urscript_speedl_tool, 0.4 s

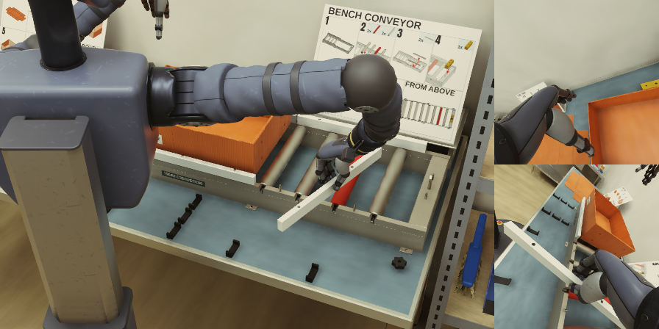R 177 975 1158, 3 100 -3, -79 4 61, 7, tips 16 36 123, 21 59 126, 3 57 125, -12 55 121, -28 54 110. L -236 758 1553, 0 100 0, -3 0 -100, 96, tips 15 12 123, 21 -106 124, 4 -106 125, -13 -107 122, -28 -104 102. Base. Camera 1132, -1 62 79, 100 2 0

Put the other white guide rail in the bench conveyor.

speedl(in_tool([-0.011, 0.000, 0.000, 0.00, 0.02, 0.65]), a=5) # right
rq_move(255) # right
set_thumb([0.000, 0.000, 0.000]) # right
set_index([0.000, 0.000, 0.000]) # right
set_middle([0.000, 0.000, 0.000]) # right
set_ring([0.000, 0.000, 0.000]) # right
set_little([0.000, 0.000, 0.000]) # right
speedl(in_tool([0.000, 0.000, 0.000, 0.00, 0.00, 0.00]), a=5) # left
rq_move(0) # left
set_thumb([0.000, 0.000, 0.000]) # left
set_index([0.000, 0.000, 0.000]) # left
set_middle([0.000, 0.000, 0.000]) # left
set_ring([0.000, 0.000, 0.000]) # left
set_little([0.000, 0.000, 0.000]) # left
set_base([0.000, 0.000, 0.000])
